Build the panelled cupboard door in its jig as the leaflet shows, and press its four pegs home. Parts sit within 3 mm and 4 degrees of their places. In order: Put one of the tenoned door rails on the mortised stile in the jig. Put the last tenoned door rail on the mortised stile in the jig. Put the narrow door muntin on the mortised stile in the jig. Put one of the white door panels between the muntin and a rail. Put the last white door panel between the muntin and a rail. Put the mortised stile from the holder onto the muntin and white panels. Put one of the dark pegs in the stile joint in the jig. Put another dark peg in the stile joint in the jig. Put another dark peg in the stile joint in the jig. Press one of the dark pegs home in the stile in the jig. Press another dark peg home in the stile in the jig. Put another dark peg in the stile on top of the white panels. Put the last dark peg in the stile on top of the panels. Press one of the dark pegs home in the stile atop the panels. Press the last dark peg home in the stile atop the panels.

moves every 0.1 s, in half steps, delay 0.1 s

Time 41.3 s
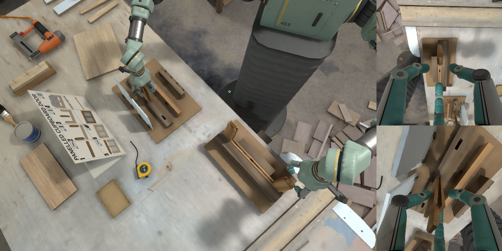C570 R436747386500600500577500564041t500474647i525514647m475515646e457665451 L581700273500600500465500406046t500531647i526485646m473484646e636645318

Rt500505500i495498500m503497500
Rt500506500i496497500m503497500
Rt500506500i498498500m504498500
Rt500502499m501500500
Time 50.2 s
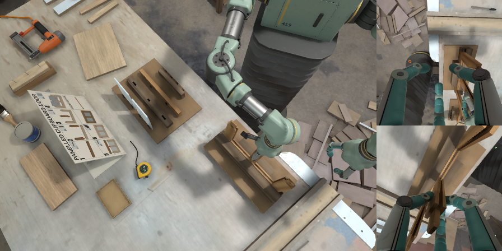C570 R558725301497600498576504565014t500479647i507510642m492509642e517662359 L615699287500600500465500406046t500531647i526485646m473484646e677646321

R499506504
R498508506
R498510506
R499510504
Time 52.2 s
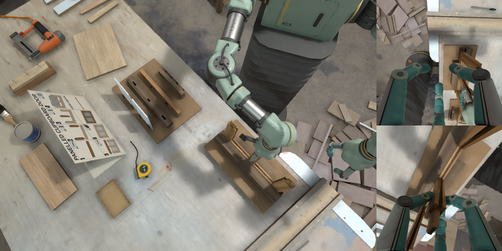C570 R558732301497600497576504565014t500479647i507509642m492509642e517667359 L615699287500600500465500406046t500531647i526485646m473484646e676646321

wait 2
Rt500522488i500485496m500487497
Rt500514494i498495498m500493498
Rt500502499i500498500m500499500
R499496504t500499500i501500500m499500500
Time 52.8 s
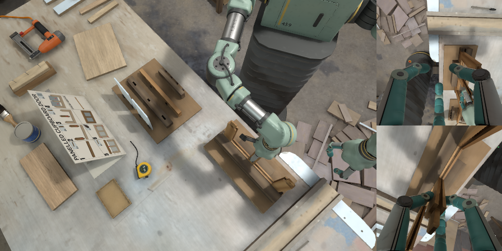C570 R558732301497600497576504565014t500479647i507510642m492509642e517667359 L615699287500600500465500406046t500531647i526485646m473484646e677646321

Rt500497500i503501500m498501500
Rt500497499i504501500m496502500
Rt500495499i509503501m492503501
Rt500492499i514505503m487505503
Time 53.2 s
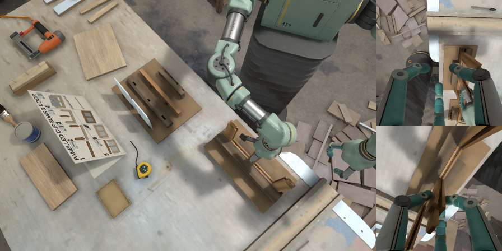C570 R558732301497600498576504565021t500475647i509511642m489511642e517667359 L615699287500600500465500406046t500531647i526485646m473484646e677646321

Rt500494500i514504503m487504503
Rt500497500i511503503m490502503
Rm494501502
hold
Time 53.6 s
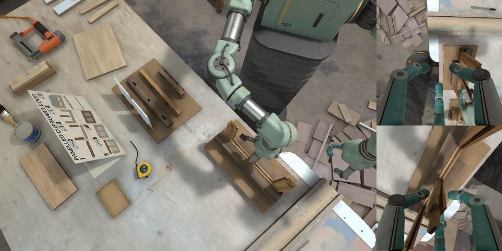C570 R558732301497600497576504565043t500469646i524515646m476515646e517667359 L615699287500600500465500406046t500531647i526485646m473484646e677646321

R497498503i502500500
R497490503m499500500 L494496504499500502500t500499500i499501500m501501500
R498472506i501500500 L480496502498500506500t500495499i495503499m505503499
R498446506 L458496501498500512500t500496500i497502500m503502500
R498420506 L428494496496500518500t500493498i492505497m508505497
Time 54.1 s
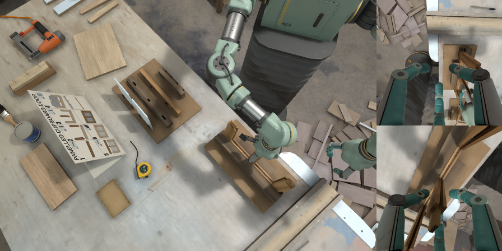C570 R558730301497600498576504564046t500469646i526516646m474515646e517666359 L614699287499600500466499406043t500530646i525485646m474485646e676646321

R497404503498498499500t500501500i499499500m502499500 L408494493497498522500t500500501i500500501m500500501
R496402501499494497500t500505498i494496498m506497498 L400494491496498526500t500498500i498501500m502501500
R492416499496484494500t500501500i500499500m500500501 L410496492496498526500t500492498i490505497m509505497
R485444493489466490500t500506499i493496498m507496498 L430494494496500520500t500497500i498501501m502501501
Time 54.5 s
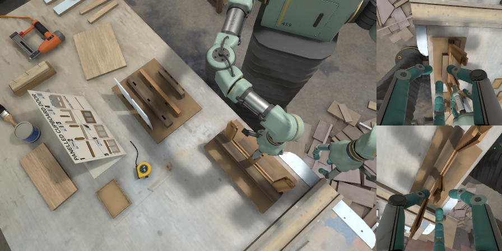C570 R558715301497600497575504565042t500470646i525515646m475514646e516656360 L600698285487599498467494406035t500526646i522488646m478487646e669649319

R480472489483450488500t500499501i501501501m499500501 L453492495498500514500t500493498i492505497m508505497
R478488484480440485500t500503501i498499501m502498501 L475494500t500502501i504498502m497498502
R478492483480440485500t500503501i498499501m501499501 Lt500502501
R484494484483452486500
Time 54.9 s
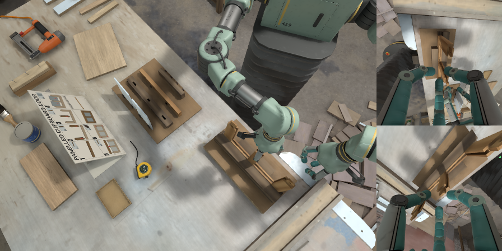C570 R555708299506599489556506582037t500473646i523513646m478513646e509653362 L590698284477597497468489406020t500519645i515491644m485491644e665652318

R489494490489468490500t500504498i495497498m506497497
R495498496493484496500t500501500i499500500m501500500 L501496503
Rt500503499i497498499m504498499
R499498502498498499500t500507498i493496497m507496497
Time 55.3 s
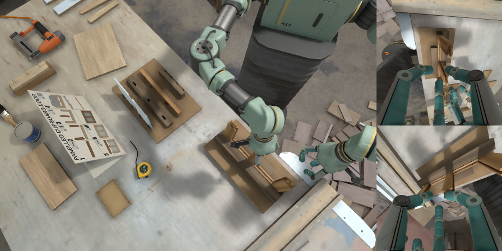C570 R553708296516597483536510593028t500477646i519511645m482511645e504656365 L589698284477597497468489406029t500523646i519489646m481489646e665652318

R499496504t500500501i501500501m499501501
hold
B500499499
Rt500498500 B501493494
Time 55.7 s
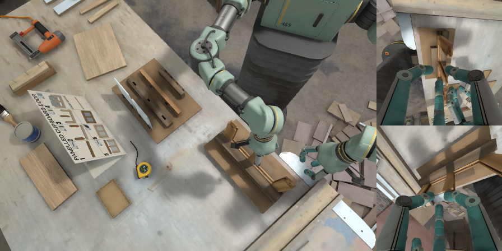C570 R553708296516597483535511593025t500479646i518510646m483510646e504656365 L589698284477597497468489406029t500523646i519489646m481489646e665652318

B501483487
B501473479
B502463471
B502454464
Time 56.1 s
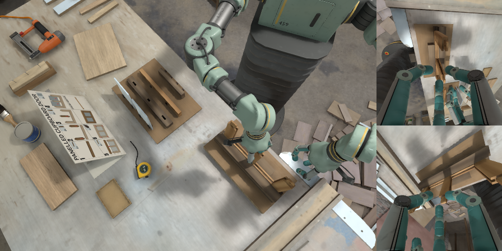C570 R545708299515597482538511592029t500477646i519511646m481512647e495656370 L580698285476597498465489407029t500523646i519489646m481489646e655652318

B502446458
B502440453
B502436449
B502433446
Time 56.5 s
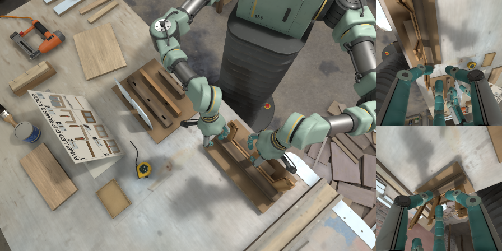C570 R507708314513597480548511587029t500477646i519511646m481512647e468656390 L541698297477597500454489412029t500523646i519489646m481489646e621652319

B502430444
B502429444
B501431445
B501434447
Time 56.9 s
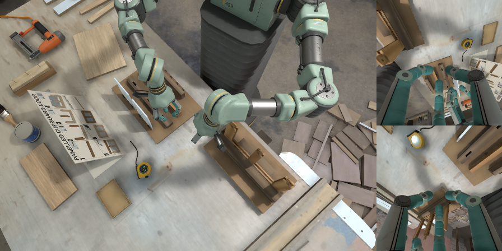C570 R463708340510597479561511578029t500477646i519511646m481512647e437656421 L494698317477597504441489420029t500523646i519489646m481489646e576652327

B502439451
B502445456
B502452462
B502460468
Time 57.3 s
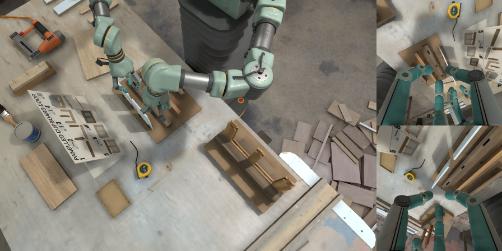C570 R430708367508597477571511570029t500477646i519511646m481512647e412656453 L458697341478597507431489428029t500523646i519489646m481489646e538652341

B502469476
B501479483
B501489492
hold
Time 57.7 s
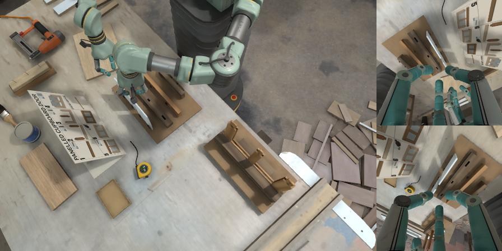C570 R409708388506597476577511563029t500477646i519511646m481512647e401656471 L434697359479597509425489435029t500523646i519489646m481489646e518652350

hold
hold
hold
hold
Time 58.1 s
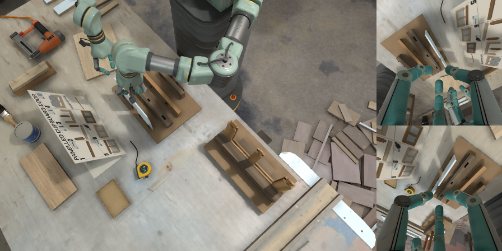C570 R409708387505597477577511563029t500477646i519511646m481512647e401656472 L434698358478597509425489435029t500523646i519489646m481489646e516652350

hold
hold
hold
hold
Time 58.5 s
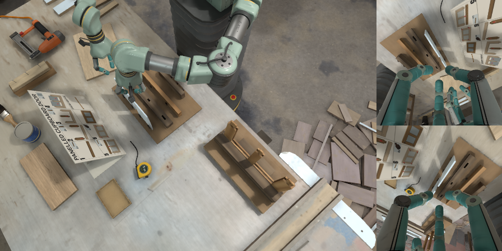C570 R408708388505597477577511563029t500477646i519511646m481512647e401656472 L434698359478597509425489435029t500523646i519489646m481489646e516652351

R504512501 L502512501
R501530503 L502532501
R501558504 L499560502
R499578504 L499582502
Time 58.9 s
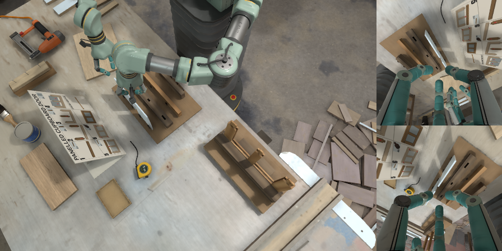C570 R409710387505597477577511563029t500477646i519511646m481512647e401657472 L434700359478597509425489435029t500523646i519489646m481489646e516654350

R499592502 L497598501
R500590500500502500500 L500604500
R504572501 L500604500
R505550504 L502596501499500502500
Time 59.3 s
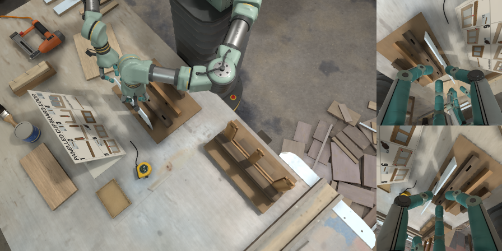C570 R409725387505597477577511563029t500477646i520511646m481512647e401667472 L433716358479597509425490435029t500523646i519489646m481489646e517664350

R504524506499500502500 L501578503
L501554503
L501528503
hold
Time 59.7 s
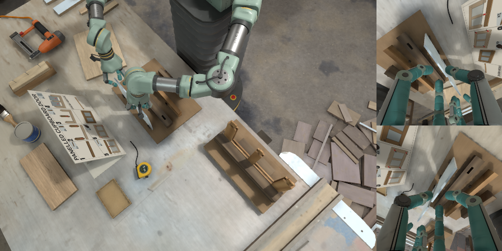C570 R409732387505597477577511562029t500477646i520511646m481512647e402671472 L433732358478597509425489435029t500523646i519489646m481489646e517673351

hold
hold
R499514502 L498508508500502500500
R497532503 L494524511
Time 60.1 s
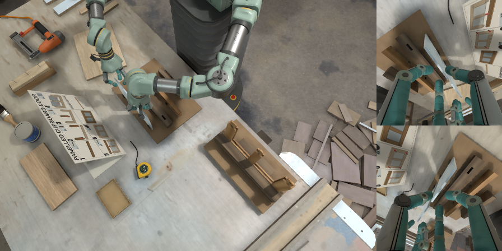C570 R409732388504597477577511562029t500477646i520511646m481512647e402671472 L433733358478597509425489435029t500523646i519489646m481489646e517674351

R496554505 L493542510
R496560505 L496552507498500499500
R499558504 L497550503
R501548503 L498544506
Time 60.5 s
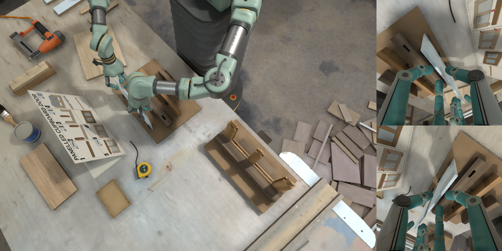C570 R408742388505597477577511562029t500477646i520511646m481512647e403676472 L432741359478597509424489436029t500523646i519489646m481489646e516677353

R501528503 L499524504
L501510504
hold
hold
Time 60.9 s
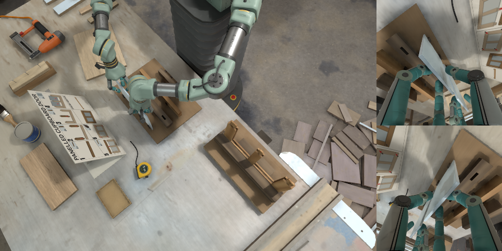C570 R408747387505597477577511562029t500477646i520511646m481512647e404680472 L432746359478597509424489436029t500523646i519489646m481489646e515681354

Rt500504500i496498500m504497500 Lt500496500i496502500m503502500
hold
Rt500504500i496498500m504497500 Lt500496500i496502500
Rt500504500i496498500m505497500 Lt500496500i496502500m503502500
Rt500504500i496498500m505497500 Lt500496500i496502500m503502500
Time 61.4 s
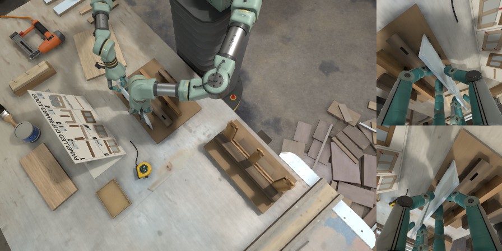C570 R408747388505597477577511562022t500481646i516509647m484509647e404680472 L432746359478597509424489436022t500519646i516490646m483490646e515681354

Rt500504500i496498500m505497500 Lt500496500i496503500m503502500
Rt500504500i496497500m505497500 Lt500496500i496503500m503502500
Rt500504500i496497500m505497500 Lt500496500i496503500m503502500
Rt500501500i495497500m505497499 Lt500496500i496503500m503502500
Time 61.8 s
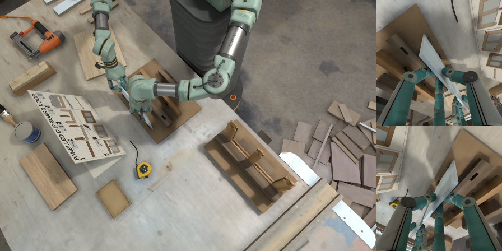C570 R408747388505597477577511562011t500485646i512507647m489506647e404680472 L432746359478597509424489436013t500514646i512493647m486492646e515681354

Rt500499500i495497500m506496499 Lt500501500i495503500m504502500
Ri495497499 Li495504499m499500500
Rt500502499i498499499m501499499 Li494504499m499500500
Rt500508497i494496496m505497496 Lt500495498i496503497m503502498
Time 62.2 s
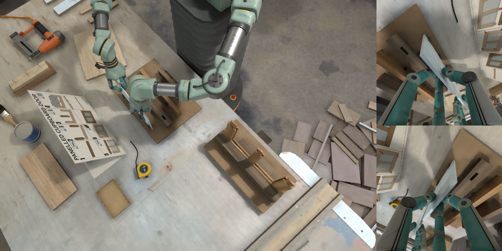C570 R408747388504597477577511562006t500484647i508504647m494504647e404680472 L432746359478597509424489436009t500515647i508495648m489494646e515681354

Rt500512495i489494493m510494493 Lt500491496i492505494m509505495
Rt500513494i486492491m513492491 Lt500487494i488508491m514508492
hold
R503486503m513491491 L501486504
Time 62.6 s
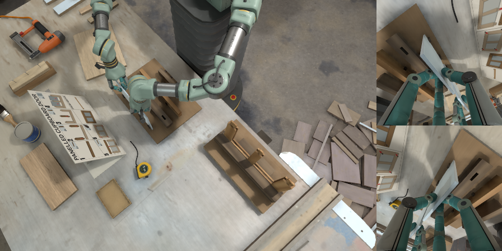C570 R408747388505597477577511562003t500487646i506505646m494504646e404680472 L432746359478597509424489436003t500513646i505495646m492495645e515681354

R503468503 L499468502t500489495
R501448503 L499450504
R501434503 L498436506
R506420500 L504424508500502500500
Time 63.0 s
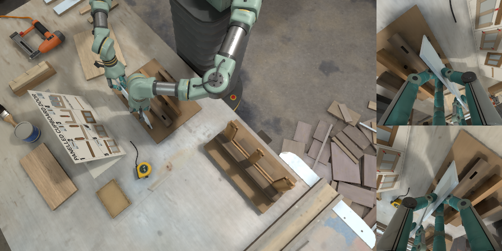C570 R408743387504597477577511562002t500487646i506504646m494504646e403677472 L432742359478597509424489436002t500512646i505495646m493495644e515678353

R518406497500504500500 L513410504
R537396495501506498500 L526398498500506500500
R554390494501510498500 L540392494501510498500
R565388494501512498500 L549388491501514498500
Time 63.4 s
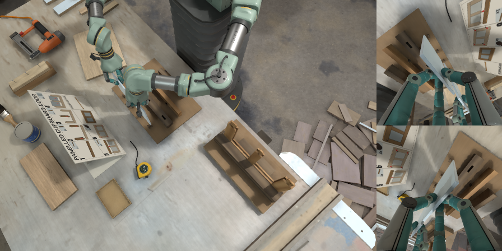C570 R411728387504597477579511561002t500487646i506504646m494504646e402668471 L433728360478597509423489437002t500512646i505495646m493495644e517670351

R568388492500514500500 L554386490501514498500
R568390497500516500500 L554384490501514498500
R569390501501516498500 L554382490501514498500
R568388505501514498500e525436474 L552382489501514498500
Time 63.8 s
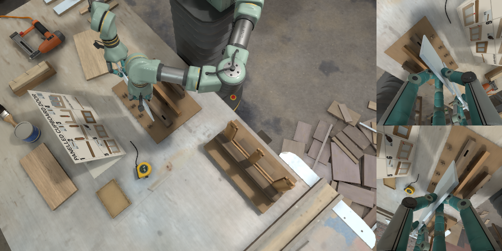C570 R422708385503597477583511554002t500487646i506504646m494504646e404656467 L442708357480597511418489443002t500512646i505495646m493495644e524658348

R565386506501514498500e526438477 L549382486501514498500
R566388504500514500500 L546386488501514498500
R565392502500514500500 L546390488501514498500
R559410498501512498500 L542406493501512498500
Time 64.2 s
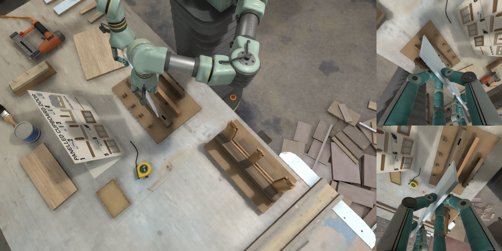C570 R434688385501597477588510546002t500487646i506504646m494504646e408644464 L451687354481597513414490451002t500512646i505495646m493495644e531645347

R547428498501508498500 L535428495501510498500
R530452499 L523454499
R514474502500502500500 L510476501
hold
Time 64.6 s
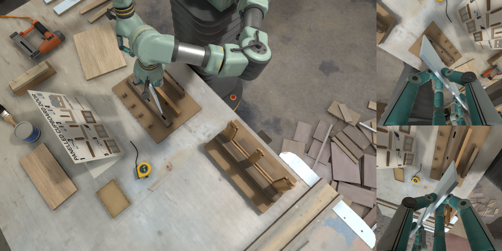C570 R443675384500597477591510541002t500487646i506504646m494504646e414634460 L458673352483597514411491456002t500512646i505495645m493495644e535637348

hold
hold
hold
B500502501
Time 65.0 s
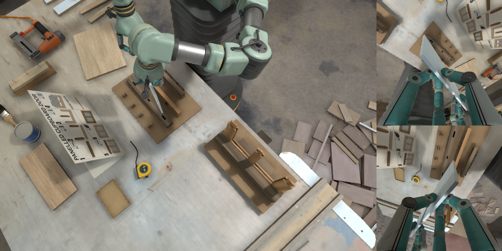C570 R443674384500597477591509540002t500487646i506504646m494504646e414633460 L458673352483598514410491456002t500512646i505495645m493495644e535636348

B499507503
B498516506
B496525510
B495533514
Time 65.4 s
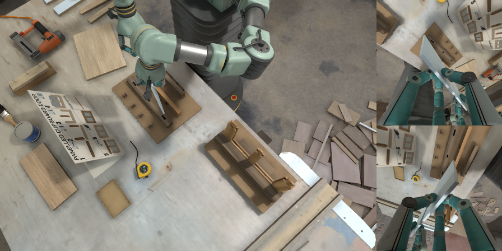C570 R445674382501597477591509541002t500487646i506504646m494504646e417633457 L460673351483598514411491456002t500512646i505495645m493495644e539636346

B493540517
B492547520
B491552522
B491556524
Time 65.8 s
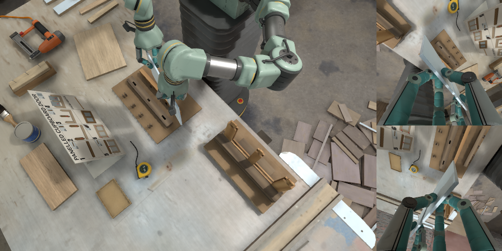C570 R463674368502597477589509545002t500487646i506504646m494504646e430633441 L479673337483598513413491452002t500512646i505495645m493495644e557636337

B490559525
B489562526
B489562527
B490562527
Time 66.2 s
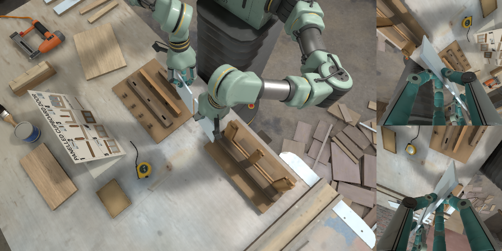C570 R490674348503597477585509552002t500487646i506504646m494504646e452633420 L508673319482598512417491446002t500512646i505495645m493495644e586636324

B490560526
B490557524
B491553522
B492547520
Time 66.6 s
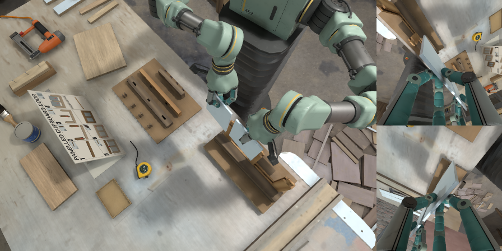C570 R520674330504597478581510558002t500487646i506504646m494504646e476633399 L541673302480597511421491440002t500512646i505495645m493495644e617636313

B493541517
B495534514
B496526511
B497517508
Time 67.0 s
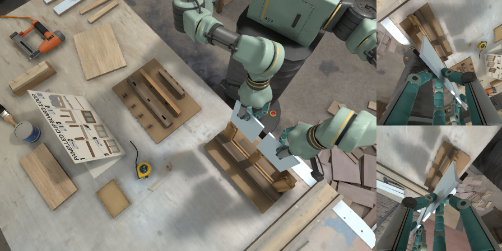C570 R542674319506597478578510562002t500487646i506504646m494504646e493633386 L563673292480597510424491436002t500512646i505495645m493495644e638636307

B499509504
hold
hold
hold
